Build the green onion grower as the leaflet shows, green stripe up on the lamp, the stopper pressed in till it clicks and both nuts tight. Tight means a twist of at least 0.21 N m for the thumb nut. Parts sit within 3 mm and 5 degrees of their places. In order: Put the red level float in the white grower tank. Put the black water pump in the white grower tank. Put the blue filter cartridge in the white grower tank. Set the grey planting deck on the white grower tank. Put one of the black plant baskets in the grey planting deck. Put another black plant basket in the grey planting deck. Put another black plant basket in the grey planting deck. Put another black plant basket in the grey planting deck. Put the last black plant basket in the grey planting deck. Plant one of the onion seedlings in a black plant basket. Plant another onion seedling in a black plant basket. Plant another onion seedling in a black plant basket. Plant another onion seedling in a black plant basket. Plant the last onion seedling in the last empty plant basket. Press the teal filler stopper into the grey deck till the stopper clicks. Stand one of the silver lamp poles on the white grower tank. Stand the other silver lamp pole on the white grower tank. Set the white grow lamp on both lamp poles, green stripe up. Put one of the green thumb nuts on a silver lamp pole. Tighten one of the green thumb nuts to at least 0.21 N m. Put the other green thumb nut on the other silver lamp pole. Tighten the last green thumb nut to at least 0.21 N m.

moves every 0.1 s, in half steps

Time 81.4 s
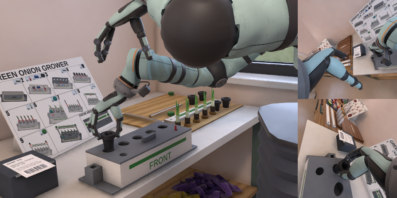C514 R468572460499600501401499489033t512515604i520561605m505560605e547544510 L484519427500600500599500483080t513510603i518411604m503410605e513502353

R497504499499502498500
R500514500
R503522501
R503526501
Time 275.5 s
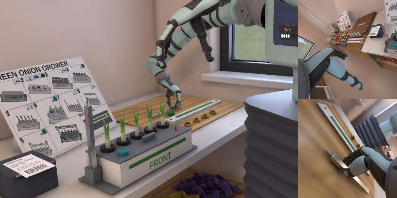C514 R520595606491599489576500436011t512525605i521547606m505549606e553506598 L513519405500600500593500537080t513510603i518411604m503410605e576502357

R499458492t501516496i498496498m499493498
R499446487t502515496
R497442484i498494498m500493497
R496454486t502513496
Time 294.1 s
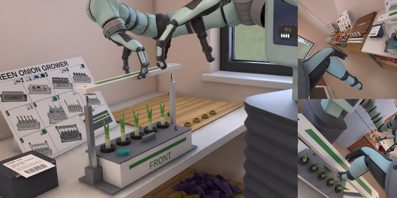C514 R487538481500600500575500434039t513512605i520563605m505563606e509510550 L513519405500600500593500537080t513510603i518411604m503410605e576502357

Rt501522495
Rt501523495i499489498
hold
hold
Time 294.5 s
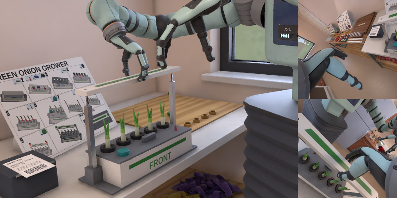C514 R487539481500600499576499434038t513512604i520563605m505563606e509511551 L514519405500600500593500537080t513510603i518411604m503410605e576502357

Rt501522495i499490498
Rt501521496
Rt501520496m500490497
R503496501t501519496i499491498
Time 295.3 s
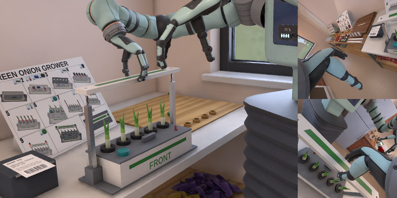C514 R487539481500600498576499434039t513512605i520563606m505563606e509511551 L514519405500600500593500537080t513510603i518411604m503410605e576502357

Ri499492499
Rt501517497
Rm500492497
Rt500516498i500493499m500492498
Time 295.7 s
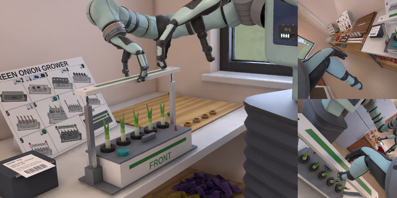C514 R487539481500600498575499434039t513512605i520563606m505563606e509511551 L514519405500600500593500537080t513510603i518411604m503410605e576502357

hold
hold
hold
R504494500500498500500
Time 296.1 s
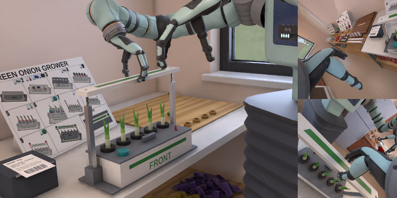C514 R487539481500600498575499434039t512512605i520563606m505563606e509511551 L514519405500600500593500537080t513510603i518411604m503410605e576502357

hold
R503494501t501515498
R502494499499500498500m500492498
hold
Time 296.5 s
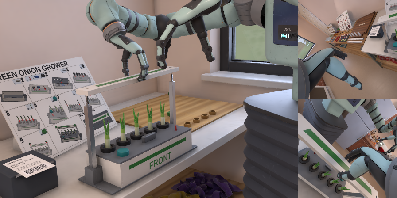C514 R487539481501600498576498435039t512512605i520563606m505563606e509511551 L514519405500600500593500537080t513510603i518411604m503410605e576502357

hold
hold
hold
Rt501514498m500493498
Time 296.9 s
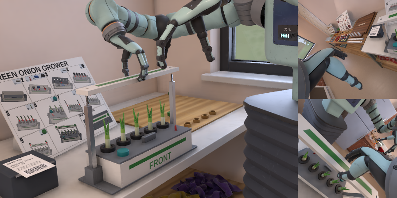C514 R487539481501600498576498435039t512512605i520563606m505564606e509511551 L514519405500600500593500537080t513510603i518411604m503410605e576502357

hold
R503498501
R503498501501502502500
hold
R504496500500502500500
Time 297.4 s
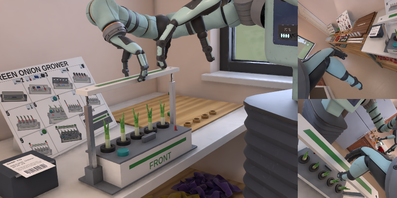C514 R487539481500600498575498434039t513512605i520563606m506564606e509511551 L514519405500600500593500537080t513510603i518411604m503410605e576502357

hold
hold
hold
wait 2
R504498498t502514498
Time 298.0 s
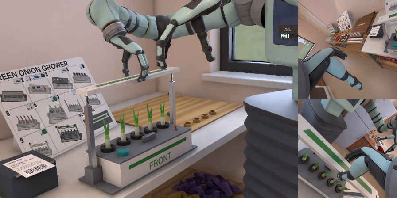C514 R487539481500600498575498434039t513512605i520563606m506564606e509511551 L514519405500600500593500537080t513510603i518411604m503410605e576502357

R504502498500502500500
R504504498
R503506501
R503506501t501515498m499492498
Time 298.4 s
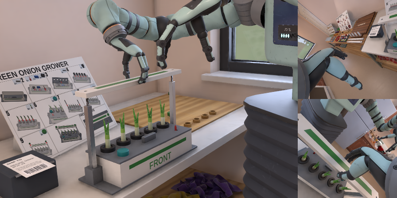C514 R487541481501600498574498433039t514512605i520563606m506563606e509513551 L514519405500600500593500537080t513510603i518411604m503410605e576502357

R503506501
R502508499t501517497i499492498
R502506499
Rt501519497m500492498
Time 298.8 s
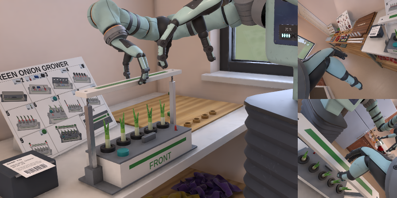C514 R488541481500600498575498433039t513512605i520563605m505563606e509513551 L514518405500600500593500537080t513510603i518411604m503410605e576502357

Rt502525495i499489498m500489497
R501504502t502529493i498487498m500487496
R501496502498500501500
R499490503i499487497
R500490500t502526493i499487497
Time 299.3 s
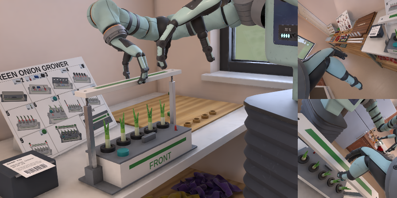C514 R487540481500600497575498433038t513512605i520563606m505563606e510512552 L514519405500600500593500537080t513510603i518411604m503410605e576502357

Rt502523495i499489498m500489497
R504494500t501520496i499491498m500491497
Rt501517497i499492499m500492498
Rt501513498i500494499m500493498
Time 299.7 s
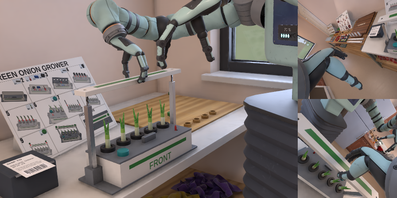C514 R487540481500600497575498433039t513512605i520563605m505563606e509512552 L514519405500600500593500537080t513510603i518411604m503410605e576502357

Rt501512498m500494498
hold
R503494501501498502500t500516498i499493499m499492498
Rt501522496i499490498m499490497
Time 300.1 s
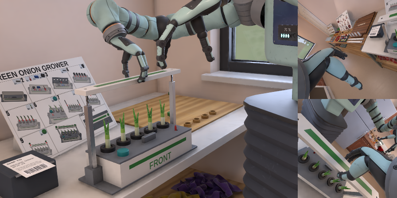C514 R487540481500600497575498434039t513512604i520563606m505563605e509512552 L513519405500600500593500537080t513510603i518411604m503410605e576502357

R503494501502498499500t501525495i499488498m499488497
R504494500t501525494
R504494500
R503494501t501523495
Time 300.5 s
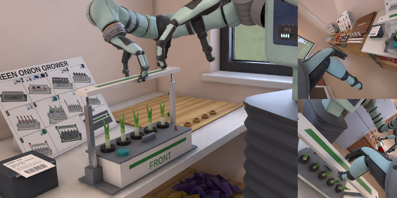C514 R487539481500600498576498435038t513513604i521563606m505564606e509511551 L514519405500600500593500537080t513510603i518411604m503410605e576502357

Rt501521496i498489498m500489497
Rt501518497i499491498m500490497
Rt501516498i499492499m500492498
Rt501513498i499493499m500493498
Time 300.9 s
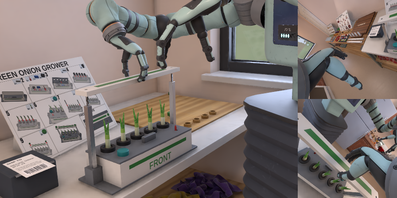C514 R487539481500600498576498434039t513512605i520563606m505563606e509511551 L514519405500600500593500537080t513510603i518411604m503410605e576502357

Ri499494499
hold
Rt501517497i499492498m500492497
R504500498t501520496i499491498m500490497
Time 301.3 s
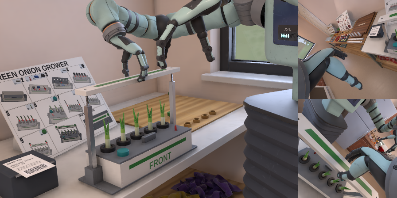C514 R487539481500600498576498434039t513512605i520563605m505563605e509511551 L514519405500600500593500537080t513510603i518411604m503410605e576502357

R505504498498500501500t501522496i499490498
R504504498t501525495i499488498m500488497
R504504498t501525494
R504506498
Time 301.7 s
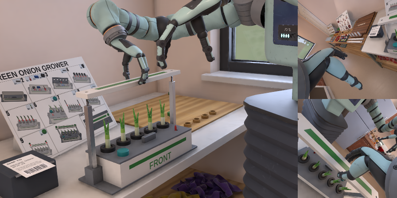C514 R487541481500600497576498435038t513512605i520563605m506563606e509512551 L514519405500600500593500537080t513510603i518411604m503410605e576502357

R503506501t501523495i499489498
Rt501521496m499489497
Rt501519496i499490498m499490497
Rt501516497i499492498m499491497
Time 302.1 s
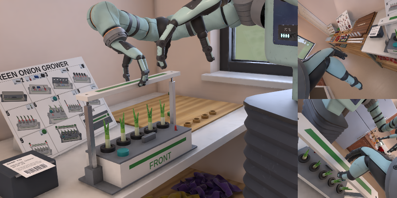C514 R487542481500600497576498434039t513512605i520563605m505564606e510513551 L514519405500600500593500537080t513510603i518411604m503410605e576502357

Rt501514498i499493499m500492498
R504498498m500493498
R502506499t501519497i500491499m500491498
R503516501t501521496m500490497
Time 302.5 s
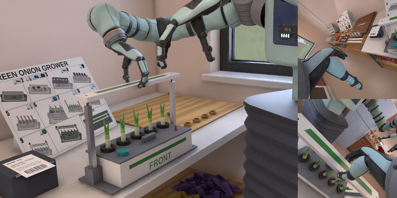C514 R487544481500600497576498434039t513512605i520563606m505563606e510513551 L514519405500600500593500537080t513510603i518411604m503410605e576502357

R504518500501500502500i499490498
R504514500t501515498i499493499m500492498
R503506501t500505500i500498500m500497500
Rt500499500i500501500m500501500
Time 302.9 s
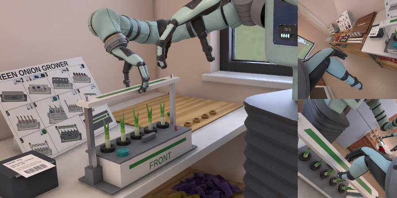C514 R487547481499600497576499434040t513511605i520564606m506564606e510515552 L514518405500600500593500537080t513510603i518411604m503410605e576502357

Rt500499500i500502500m500502500
Rt500499500i500502500m500502500
Rt500498500i500503500m500502500
Rt500495500i500506500m500506500
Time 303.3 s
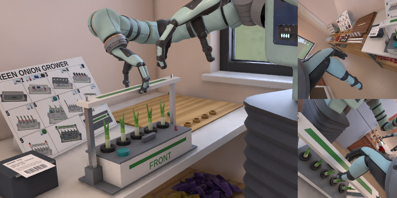C514 R487547481499600497576499434045t513509605i520567606m506566606e510515552 L514519405500600500593500537080t513510603i518411604m503410605e576502357

Rt500494500i500508500m500508500
Rt500497500i500506500
hold
R504494498t500502500i500498500m500496500
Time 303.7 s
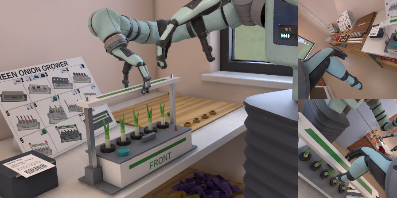C514 R487547481499600497576499434056t513505605i520573606m506573606e510515552 L514519405500600500593500537080t513510603i518411604m503410605e576502357

R504474498500498500500t500504500i500497500
R503452503500494500500t500504500i500497500m500495500
R508444529500482500500t500504500i500496500m500495500
R514450562500472500500t500504500
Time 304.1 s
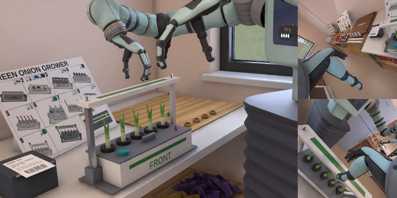C514 R488538486499600497582499442046t513509605i520569606m506567606e509510553 L513519405500600500593500537080t513510603i518411604m503410605e576502357

R519476588500466500500t500504500i500496500
R522502604502464499500t500500499i500499500m500499499e524472559
R522516608502466499500t500510499i499494499m499495498
R521520607502468499500t500501500i500498500m500500499
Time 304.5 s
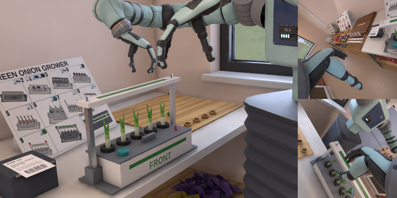C514 R492539508500600497594499465037t513515604i520565605m505563605e515502566 L514519405500600500593500537080t513510603i518411604m503410605e576502357

R520522605502468499500t500507499i499496499m500497499
R522524604502468499500t500497500i500501500m500503501
R524524603502466499500t500498500
R524524603502466499500
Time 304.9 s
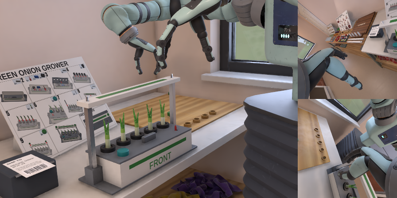C514 R496544531501600497599499489038t513514604i520564605m505565605e524494578 L514519405500600500593500537080t513510603i518411604m503410605e576502357

R521524602502468499500m500501500
R522526604504468500500
R524526603504468500500
R522524604503468501500
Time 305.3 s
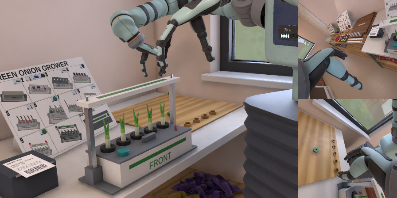C514 R500550554501600498599499513039t513514604i520565605m505566605e533487586 L514519405500600500593500537080t513510603i518411604m503410605e576502357

R521524602502468499500
R522524604502466499500
R520526605503466501500
R521526607501468502500
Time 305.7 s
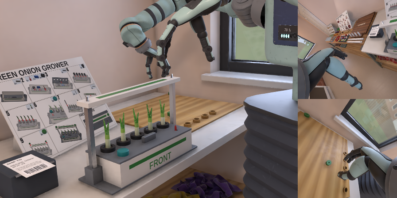C514 R504557577501600498593499537039t513514604i520565605m505566605e541481591 L514519405500600500593500537080t513510603i518411604m503410605e576502357

R523524606501468502500
R524522603503468501500
R521522602503468501500
R521520602503468501500
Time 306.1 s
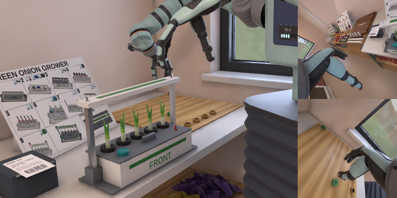C514 R508563600502600499582499558039t513514604i520565605m505566605e548477593 L514518405500600500593500537080t513510603i518411604m503410605e576502357

R521520602503468501500
R522524604501466502500
R523526606501466502500
R523526606503468501500
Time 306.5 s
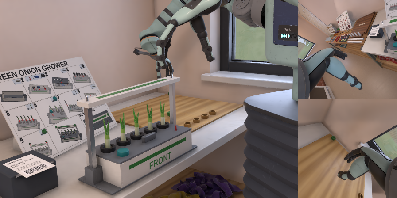C514 R513569623502600499565500576039t513514604i520565605m505566605e551475594 L514518405500600500593500537080t513510603i518411604m503410605e576502357

R523524606503468503500
R522526604502466504500
R522528604501466502500
R522528604503468501500
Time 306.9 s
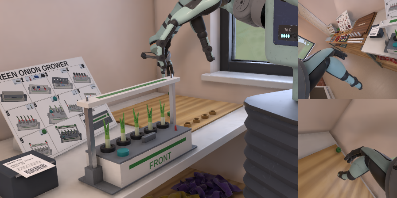C514 R517576646501600499545500589039t513514604i520565605m505566605e551478595 L514518405500600500593500537080t513510603i518411604m503410605e576502357

R523528606503468501500
R522528604503468501500
R520530594503468503500
R518530580503472503500
